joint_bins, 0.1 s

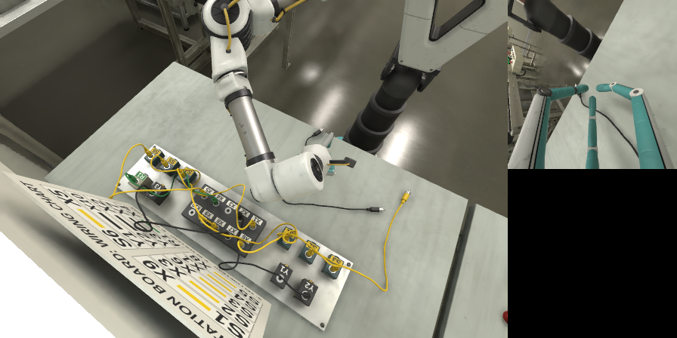R joints 81 40 -104 86 -60 99 -130, 342 -136 60, -73 9 -68, 68 -8 -73, 18, tips 0 -15 199, 13 8 199, -13 8 199. Torso joints 389. Base. Camera 771 -139 688, -40 -22 -89, -46 89 -2

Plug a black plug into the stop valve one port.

125 132 127 131 127 128 127 27 128 128 128 128 128 128 128 128 128 128 128 128 128
